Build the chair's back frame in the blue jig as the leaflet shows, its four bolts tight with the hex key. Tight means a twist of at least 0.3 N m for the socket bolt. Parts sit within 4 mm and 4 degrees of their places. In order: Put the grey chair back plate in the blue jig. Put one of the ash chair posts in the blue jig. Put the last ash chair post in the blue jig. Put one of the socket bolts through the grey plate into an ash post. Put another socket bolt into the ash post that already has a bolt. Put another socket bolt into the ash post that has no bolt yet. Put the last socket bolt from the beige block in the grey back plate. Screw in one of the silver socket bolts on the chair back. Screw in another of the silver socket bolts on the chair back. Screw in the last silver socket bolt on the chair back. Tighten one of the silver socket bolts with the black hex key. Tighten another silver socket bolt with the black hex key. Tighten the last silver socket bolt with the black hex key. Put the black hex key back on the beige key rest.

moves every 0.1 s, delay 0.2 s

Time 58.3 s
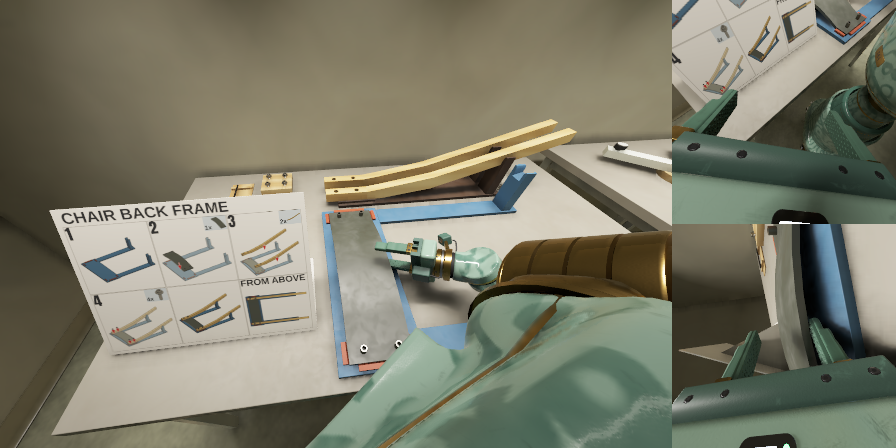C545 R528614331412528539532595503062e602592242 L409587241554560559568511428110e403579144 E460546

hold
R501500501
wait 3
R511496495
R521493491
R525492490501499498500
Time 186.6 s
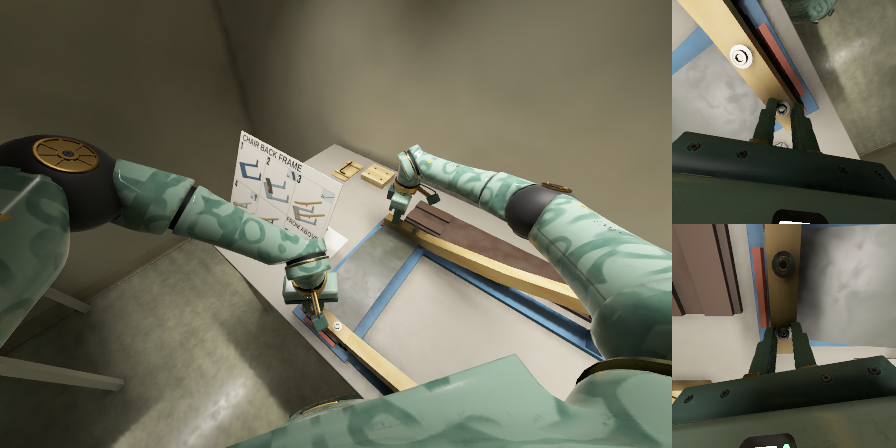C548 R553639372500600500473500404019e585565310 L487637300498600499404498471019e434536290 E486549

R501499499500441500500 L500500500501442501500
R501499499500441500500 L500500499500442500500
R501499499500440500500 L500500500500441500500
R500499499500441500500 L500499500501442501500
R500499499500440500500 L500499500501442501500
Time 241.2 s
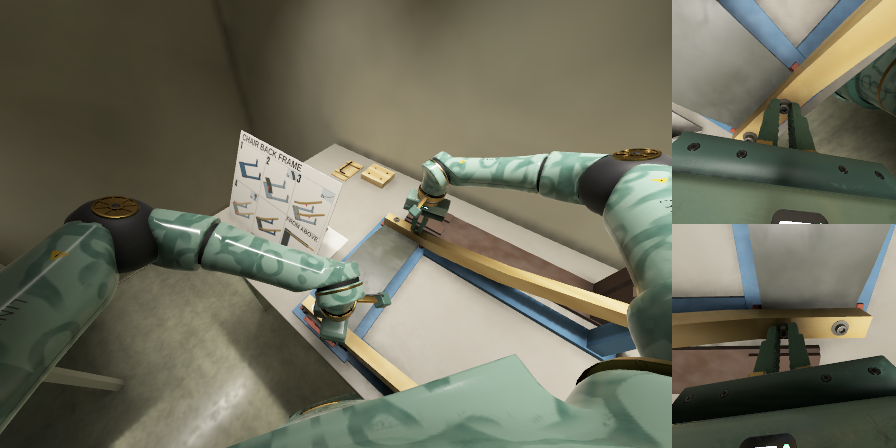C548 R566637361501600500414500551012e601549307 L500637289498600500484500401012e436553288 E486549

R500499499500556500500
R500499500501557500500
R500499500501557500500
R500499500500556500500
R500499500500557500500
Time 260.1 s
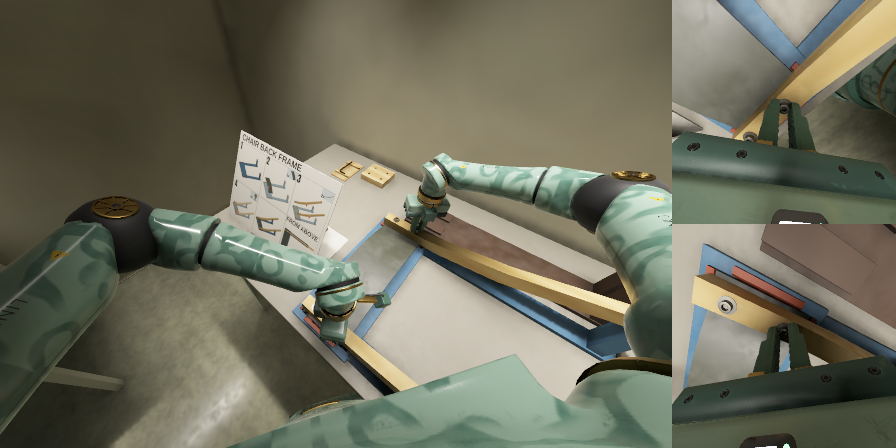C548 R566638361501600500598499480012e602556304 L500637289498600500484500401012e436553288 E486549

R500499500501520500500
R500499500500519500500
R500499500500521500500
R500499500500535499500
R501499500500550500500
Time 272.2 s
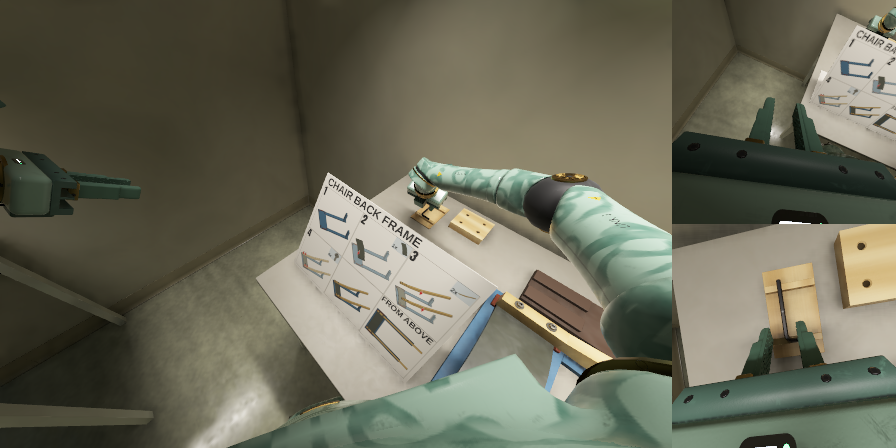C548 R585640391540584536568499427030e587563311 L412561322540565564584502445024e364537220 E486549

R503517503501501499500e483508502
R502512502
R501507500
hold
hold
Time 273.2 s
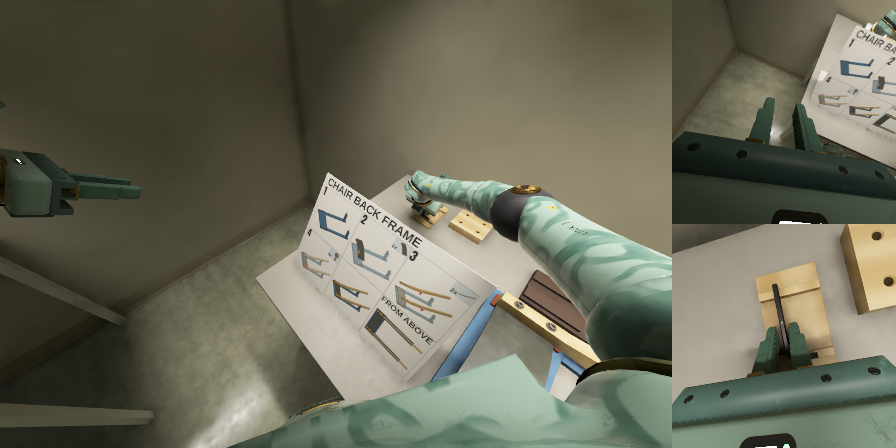C548 R586648393542583537567500425014e580568311 L413561322541565564584502445024e365537220 E486549

hold
hold
hold
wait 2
R500489500
R500479500
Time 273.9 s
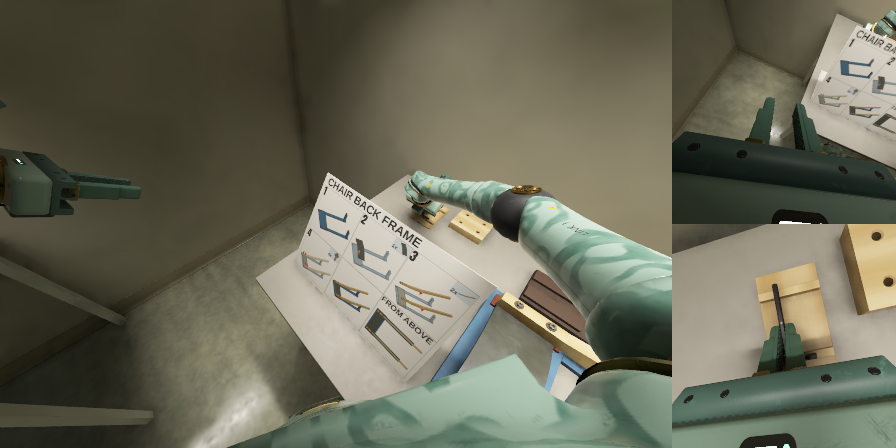C548 R587648393542583537567500426006e580568311 L413561322541565564584502445024e365537220 E486549

R499474500501501503500
R497475500501503506500
R492478501503508514500
R484480503504512523500
R473482503505516532500
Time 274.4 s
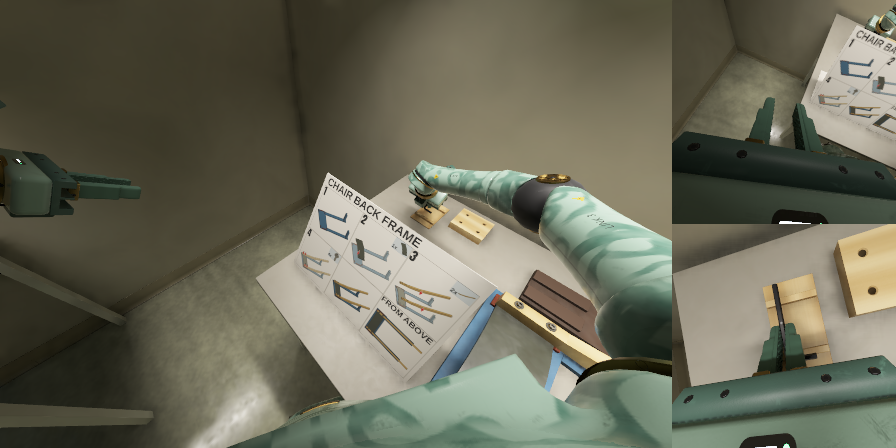C548 R585638393538585537564505423006e588560311 L413561322541565564584502445024e364537220 E486549

R465484503505517536500
R462486503503516536500
R463488503501514533500
R467491501500511528500
R471493500499508523500
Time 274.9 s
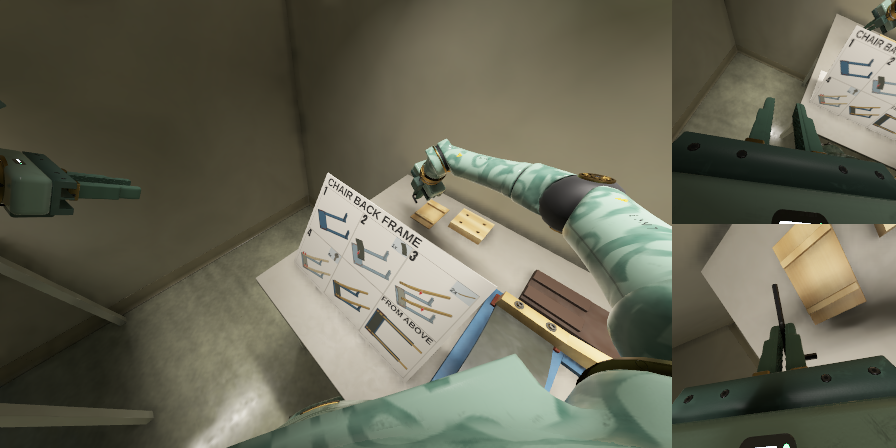C548 R570629395496592539526538411006e595561308 L412561322541565564584502445024e364537220 E486549

R466492499497507525500
R459491498496507528500
R461492498496506524500
R469493498497504518500
R482495498498502511500
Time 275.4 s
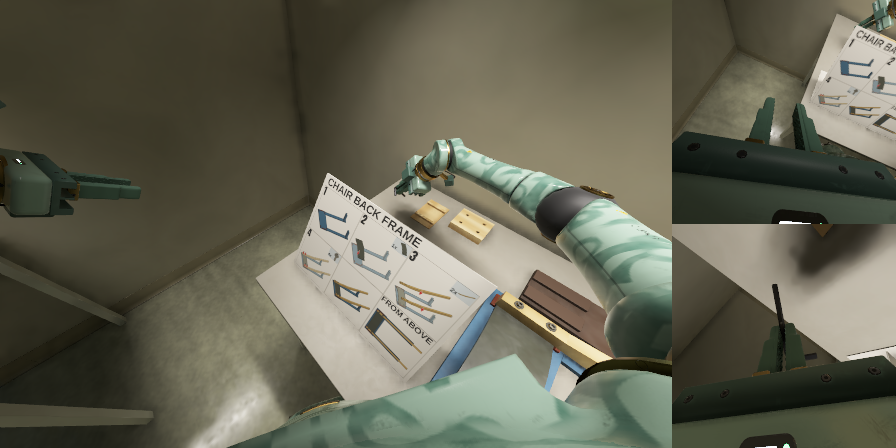C548 R549625395458582538491538408006e594566306 L412561322540565564584502445024e365537220 E486549

hold
hold
hold
B498499498
B490496493
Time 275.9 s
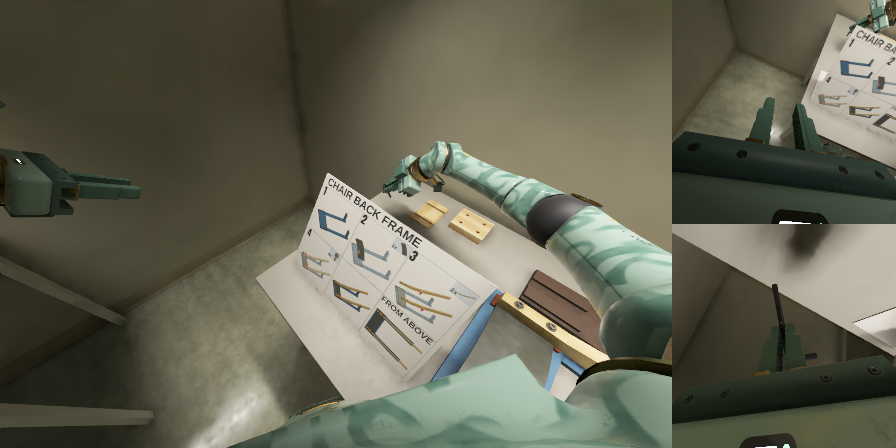C548 R545624394451579538486535408006e593567306 L413561322541565564584502445024e365537220 E486549

B479492485
B468488477
B459485469
B451483464
B445481460
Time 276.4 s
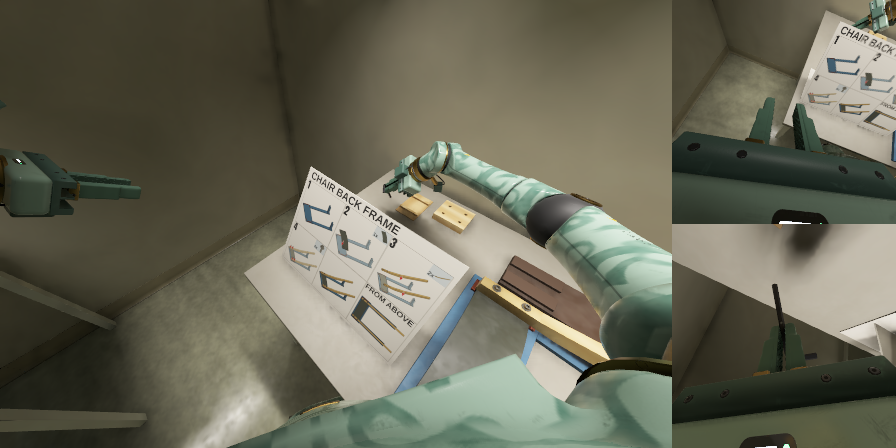C548 R545624394451579538486535408006e593567306 L413561322541565564584502445024e365537220 E486549

B442479458
B442479458
B444480459
B447481461
B453483466
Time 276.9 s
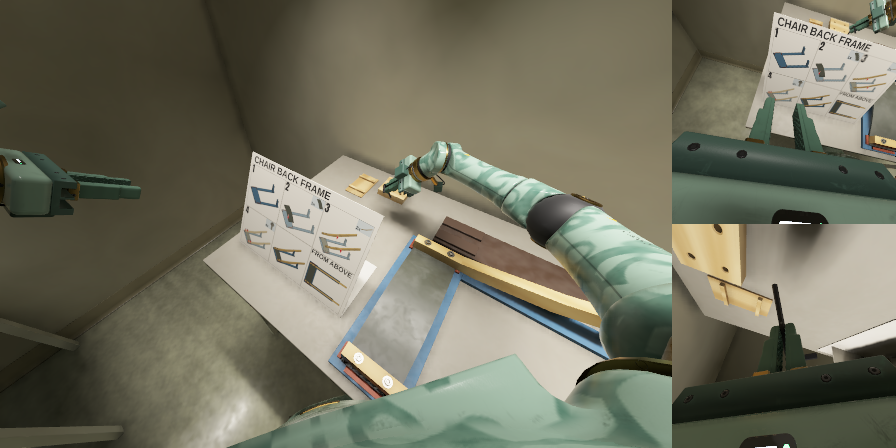C548 R544624395451579538486535408006e590567310 L412561322540565564584502445024e362537220 E486549

B462486472
B473490480
B484494488
hold
hold
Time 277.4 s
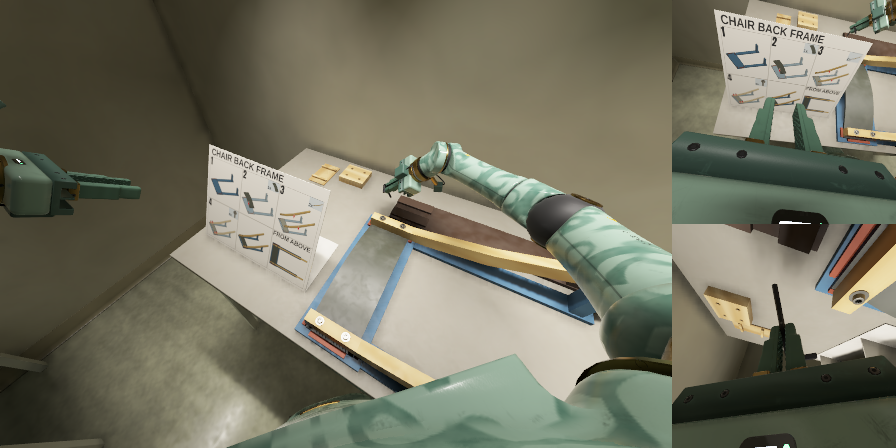C548 R544624395451578538486536408006e593567307 L412561322540565564584502445024e364537221 E486549

hold
hold
hold
R498492490499501508500
R496485479497503517500
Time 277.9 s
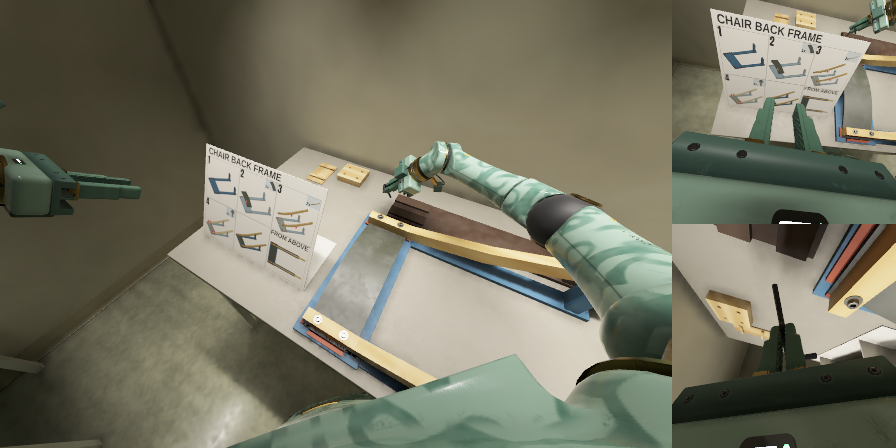C548 R544624394450578538485535408006e593567306 L412561322540565564584502445024e364537220 E486549

R494481470494505522500
R492480467491505524500
R492486471489506521500
R493495478489506516500
R494505484490505512500
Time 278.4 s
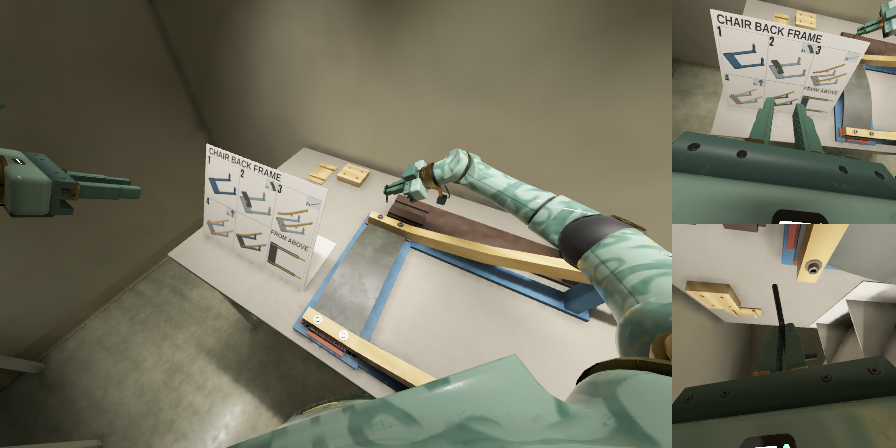C548 R541616381430562535468517407006e606571296 L412561322541565564584502445024e364537220 E486549

R496511488492505509500
R498509493495503506500
hold
hold
hold
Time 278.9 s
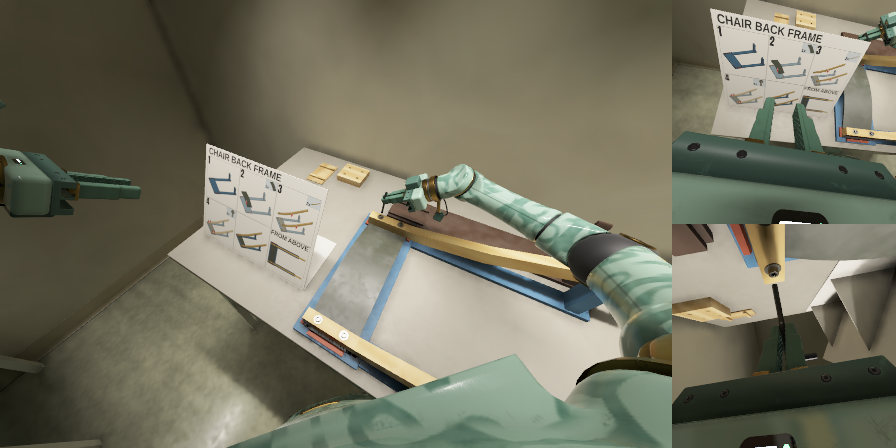C548 R539619376424555533460501408006e607575292 L412561322540565564584502445024e365537220 E486549

R499502499
R499504499500498500500
R499505499
R499504499500498500500
hold
R500500500
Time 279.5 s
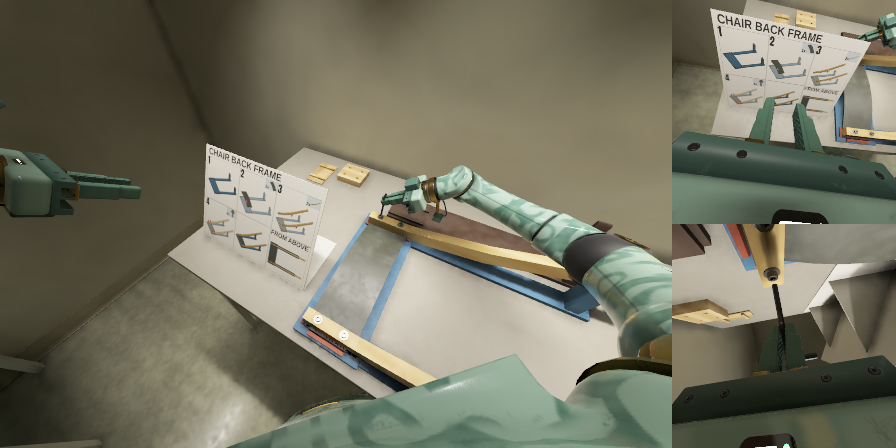C548 R539621376423555532462501407006e606576292 L413561322540565564584502445024e365537220 E486549

hold
hold
R500502499500499499500
R500504499
R500505500
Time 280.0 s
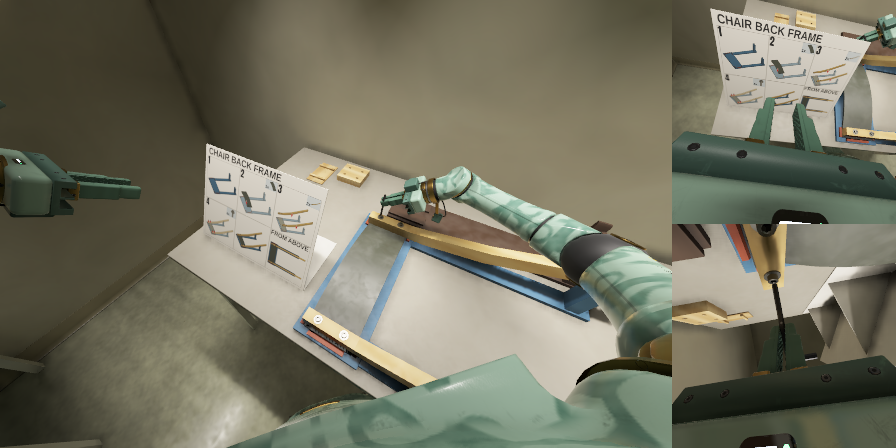C548 R539622376423556531463501407006e605576293 L413561322540565564584502445024e365537220 E486549

R500505500
hold
R500505500
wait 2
R500502500
R500499500
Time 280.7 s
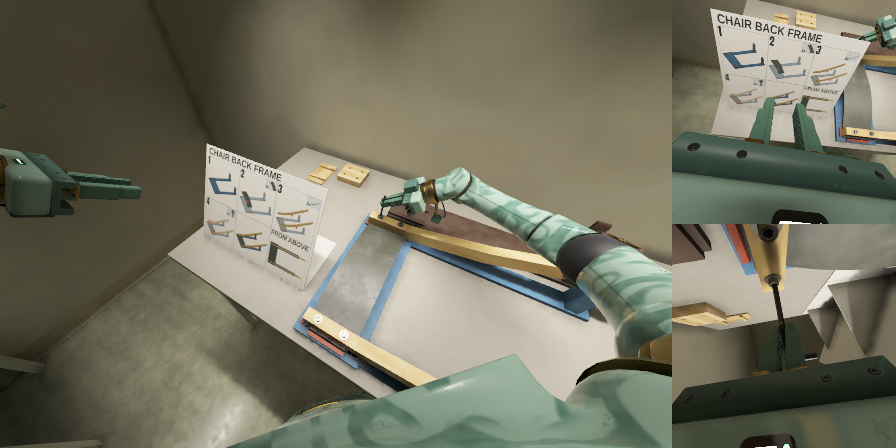C548 R539622376423555531464501407006e605576293 L413561322541565564584502445024e365537220 E486549

hold
R501499500
R501500500
R500502500
R500503500
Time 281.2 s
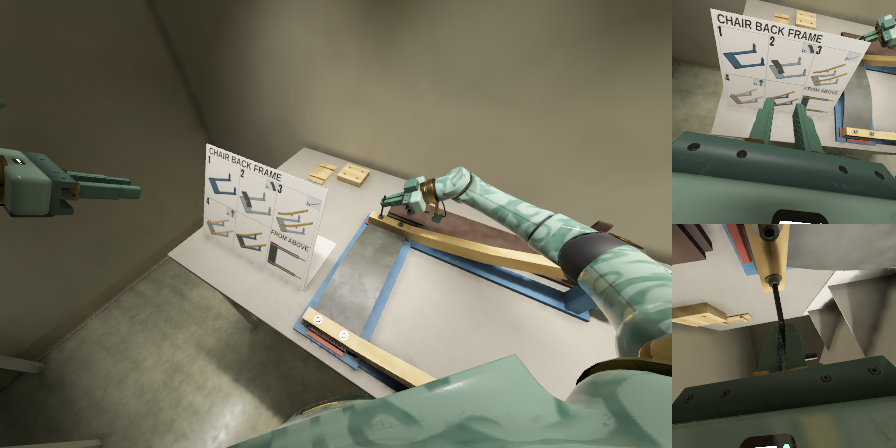C548 R539622376423556531464501407006e605576293 L413561322541565564584502445024e365537220 E486549

R500503500
hold
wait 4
R501500500
hold
hold
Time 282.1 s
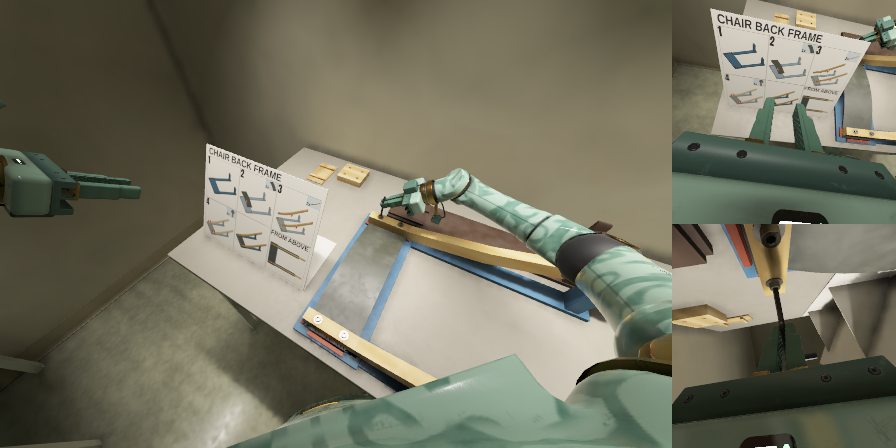C548 R539623376423556530464501407006e605576293 L413561322540565564584502445024e365537220 E486549

R501500499500500499517
hold
R500500500
hold
R500500500500500500521
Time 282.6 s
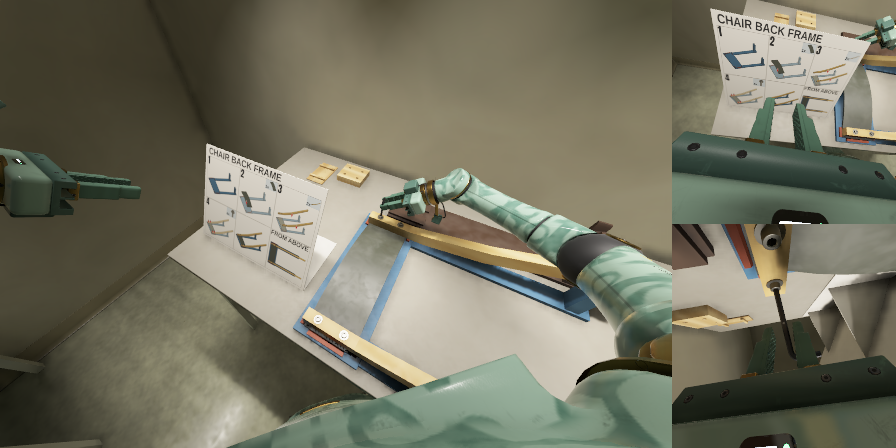C548 R539624376423557530464501407023e605576293 L412561322540565564584502445024e364537220 E486549

hold
hold
R500499499
R499499498502496497500
R499499497505488491500
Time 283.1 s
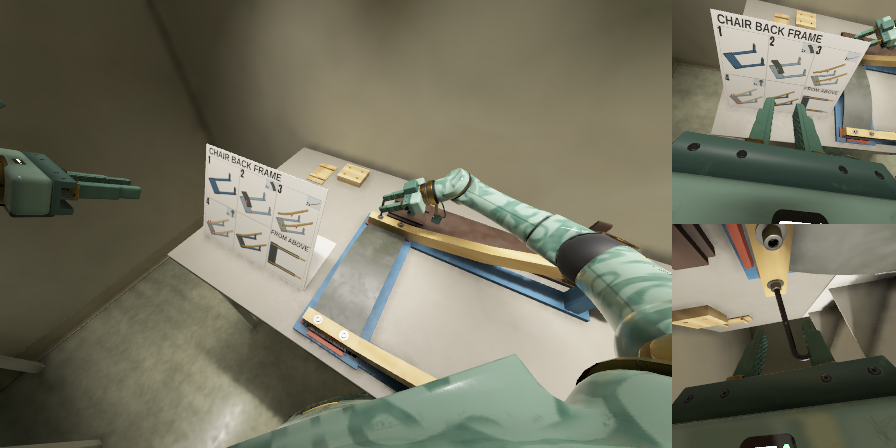C548 R539624376423557530464501407044e605576293 L413561322540565564584502445024e365537220 E486549

R498499496507480485500
R498499496508476482500
R499499496508475481500
R500499496508475480500
R500498496508475480500
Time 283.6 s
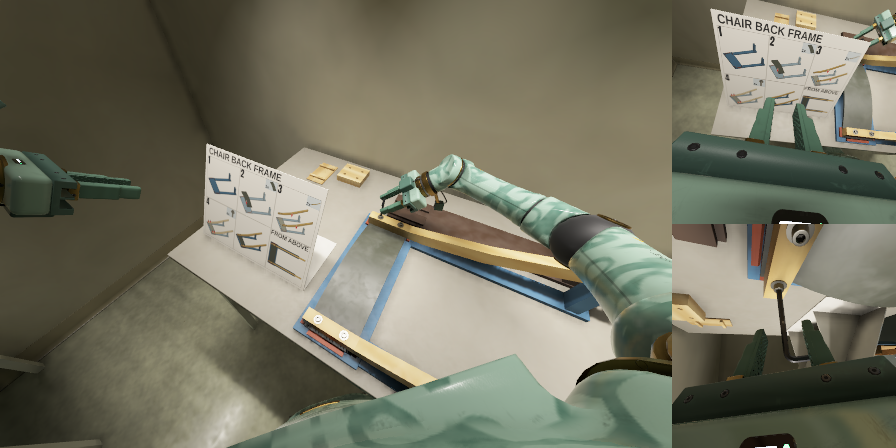C548 R538623374433573513500518402044e600570301 L413561322540565564584502445024e365537220 E486549

R500498496508475480500
R500498497508475480500
R501498498508475481500
R501497498508475481500
R501497498509475480500
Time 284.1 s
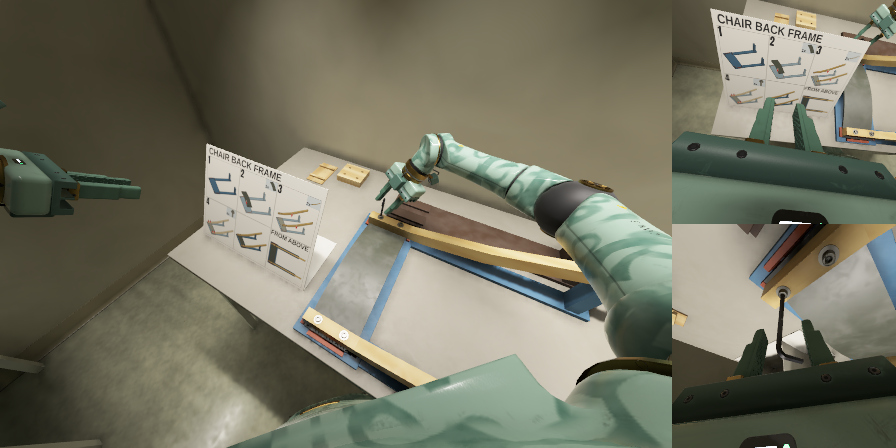C548 R538623373460592500551522417044e592560309 L413561322540565564584502445024e365537220 E486549

R501497499509475480500
R501496499508475481500
R501496500508477482500
R501496500507479484500
R501497500505485488500
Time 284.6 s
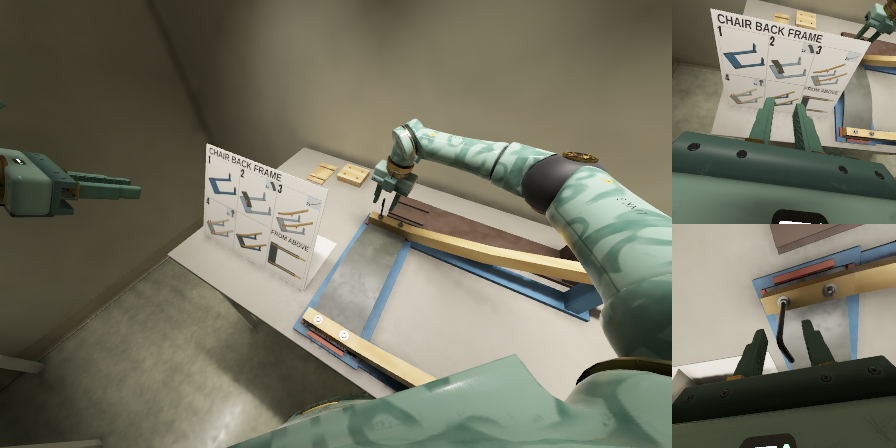C548 R539621373496600505589506455044e586552314 L413561322540565564584502445024e365537220 E486549

R500498500502493494500
hold
R500500500500500500500
hold
hold
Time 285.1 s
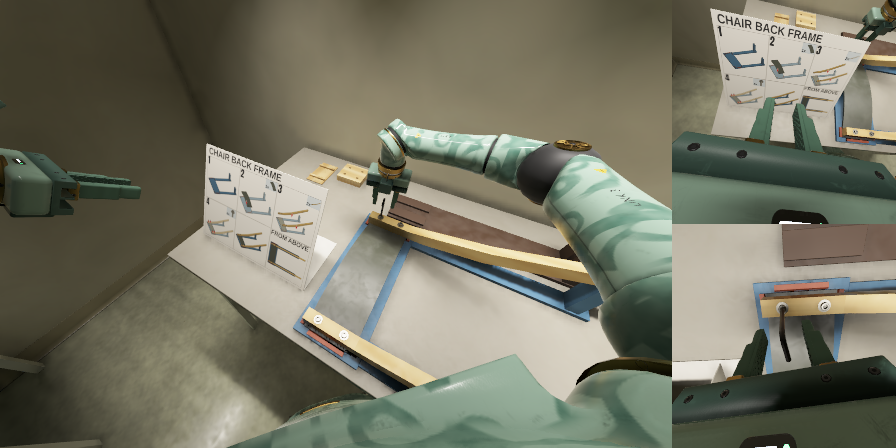C548 R539620373504600508594499465044e583550315 L413561322540565564584502445024e365537220 E486549

hold
R501499499500500500485
R501499499500499501472
R500498499
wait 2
R500499500500500500484
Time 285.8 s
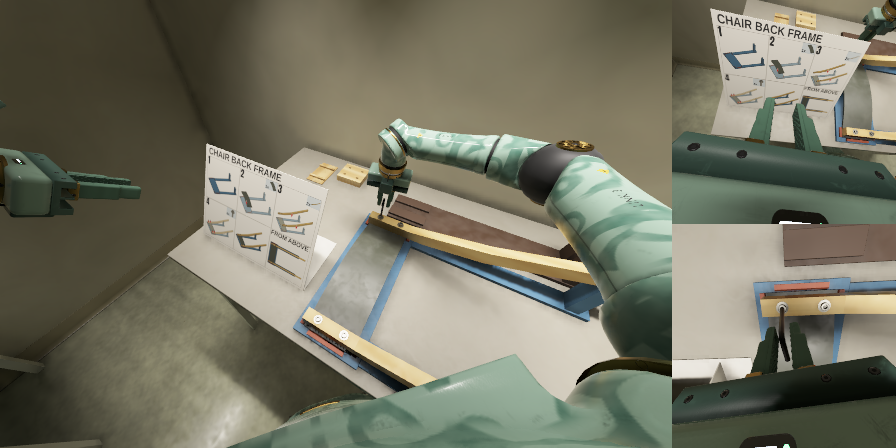C548 R539620373503600508594500466016e584550315 L412561322540565564584502445024e365537220 E486549

hold
hold
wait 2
R501499501498500501500
R501499502495500501500
R501499503494500501500
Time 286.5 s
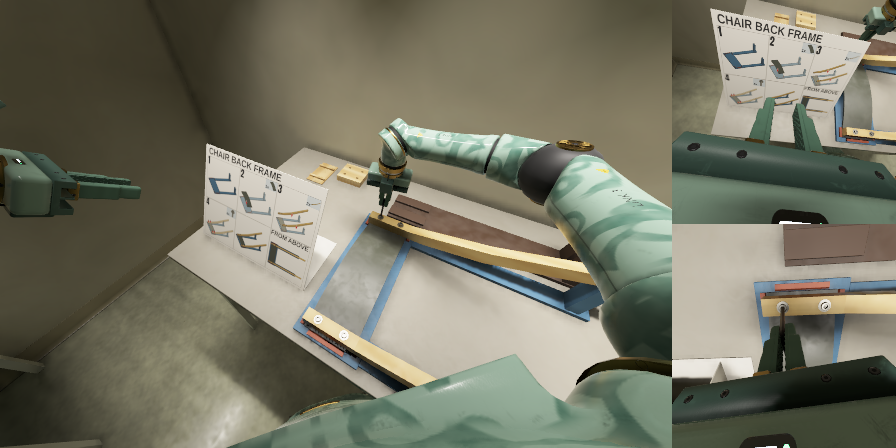C548 R539620373502600507594500466005e584550315 L413561322541565564584502445024e365537220 E486549

R501499502496500502500
R501499501498500501500
hold
R500499500500500500500
hold
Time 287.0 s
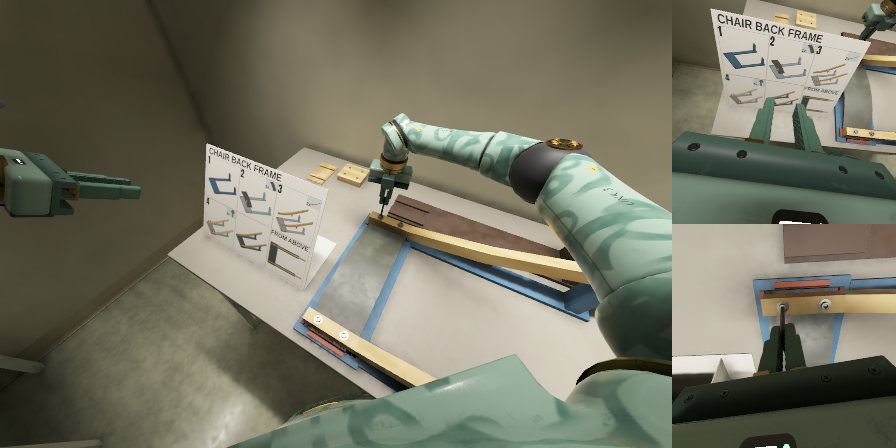C548 R539620374500600500594500466005e580550316 L412561322540565564584502445024e364537220 E486549

R500500499500501500500
R500500500500505500500
R500500500500510500500
R500499500500513500500
R500499500500514500500
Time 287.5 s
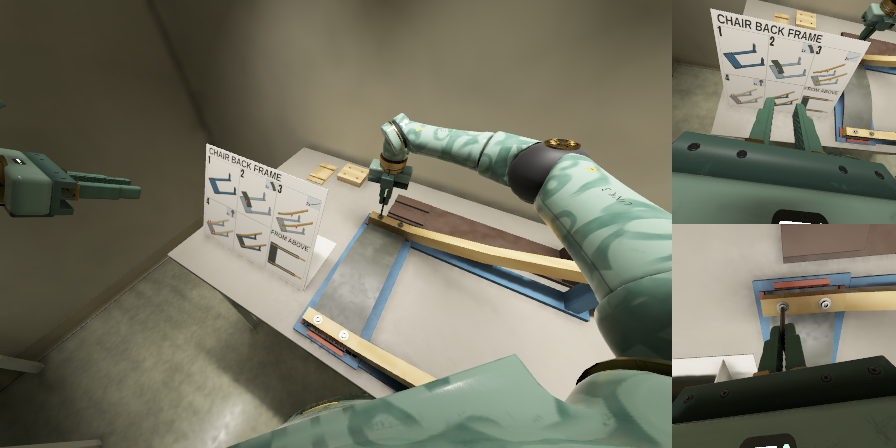C548 R539620374500600500590500457005e580550316 L413561322541565564584502445024e365537220 E486549

R500499500500514500500
R499499500500514499500
R499499500500515499500
R500499500500515500500
R500499499500511500500
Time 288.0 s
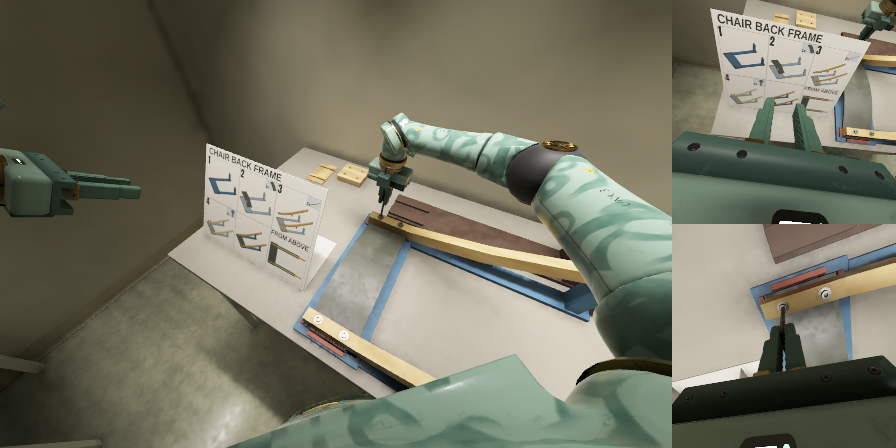C548 R539620374500600500579500438005e579551316 L413561322540565564584502445024e365537220 E486549

R500499500499508499500
R500499500499506499500
R500499499500506499500
R500499499500506499500
R501499500499506500500
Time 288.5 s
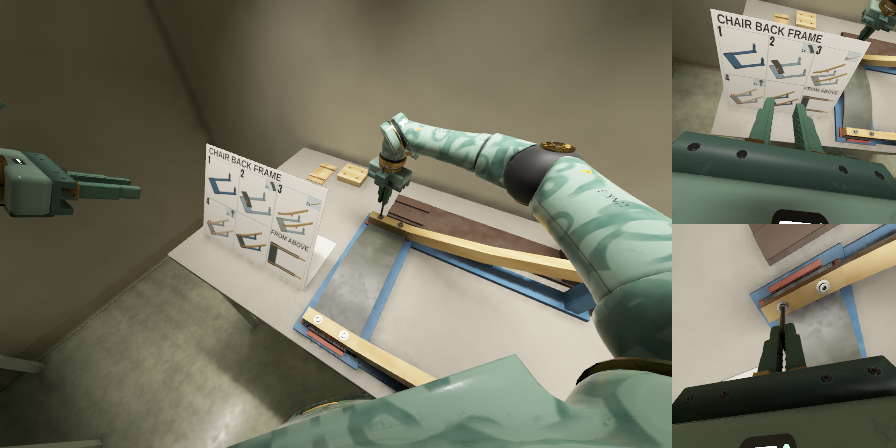C548 R539620374500600500570500428006e579551316 L413561322540565564584502445024e365537220 E486549

R501499500499506500500
R500499499500507499500
R500499499500507499500
R500499500499507499500
R500499499500499500500
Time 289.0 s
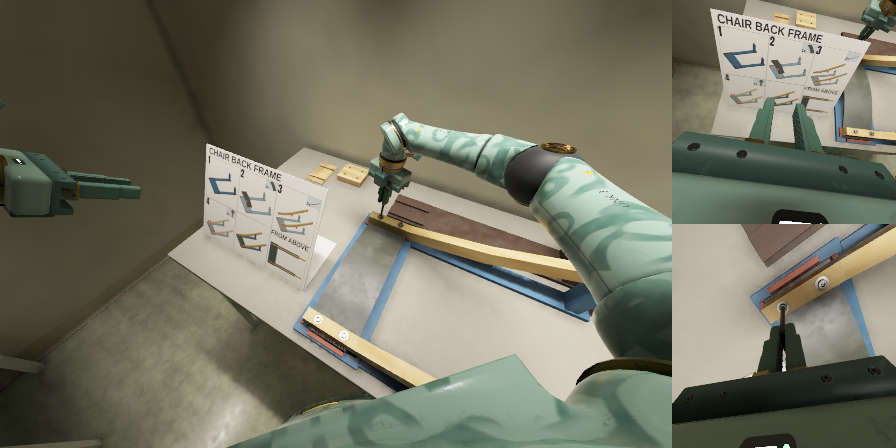C548 R539620374499600500564501423006e580552316 L412561322540565564584502445024e365537220 E486549

hold
hold
hold
hold
R501499499500497500500
R501499499500492500500
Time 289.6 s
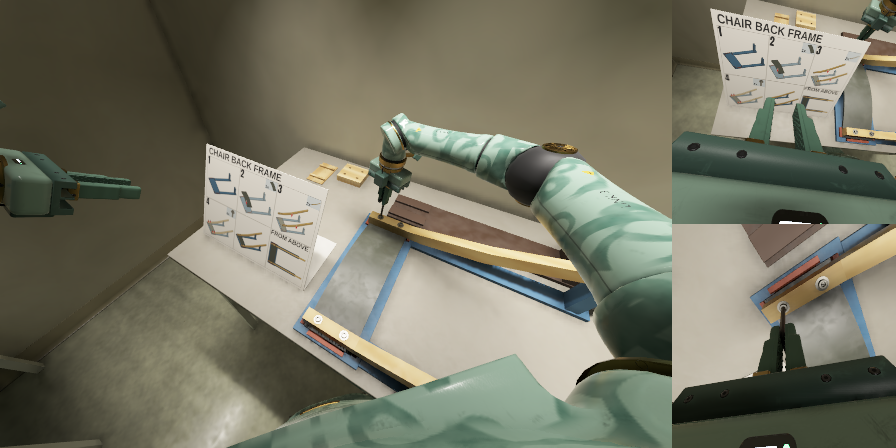C548 R539620374499600501566501425006e580552316 L413561322541565564584502445024e365537220 E486549

R501499499500490500500
R501498499500491500500
R500494499500494499500
R501489498500499500500
R503485497498508504500
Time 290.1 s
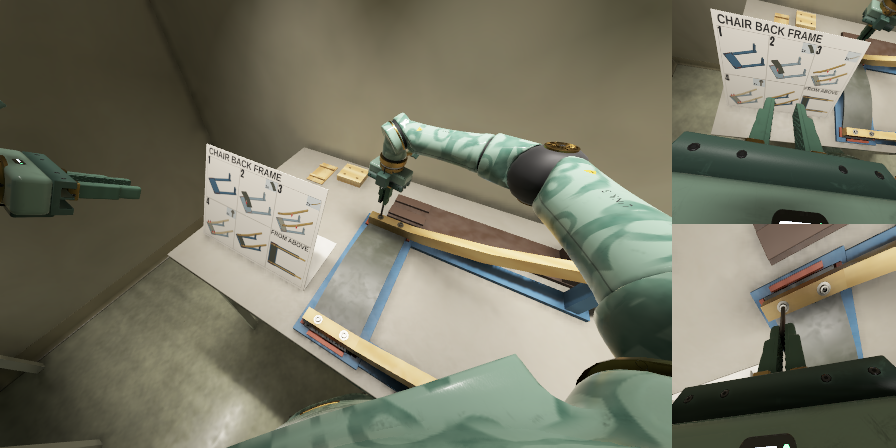C548 R539618374500600501576501435005e580551316 L413561322540565564584502445024e365537220 E486549

R507483495497515508500
R510486492497517507500
R515491490497517504500
R524497486498519499500
R530504484499520495500
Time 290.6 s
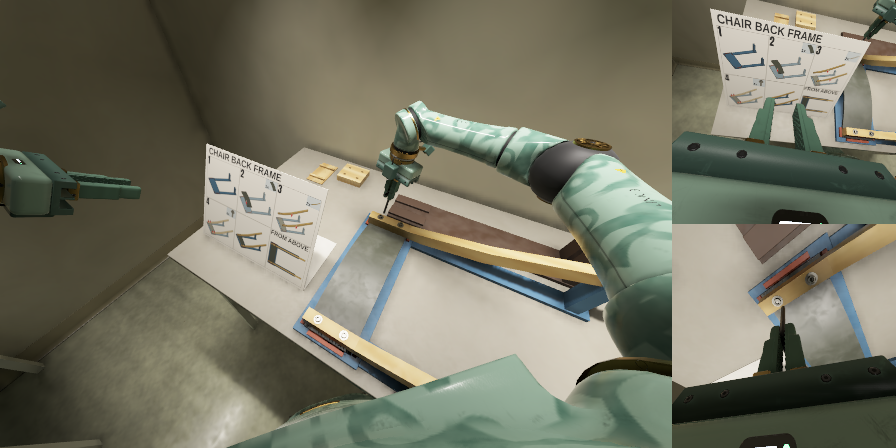C548 R543612371490600498558504418005e589549313 L412561322541565564584502445024e364537220 E486549

R525510487500515492500
R515513493500508492500
R506510497500503495500
hold
hold
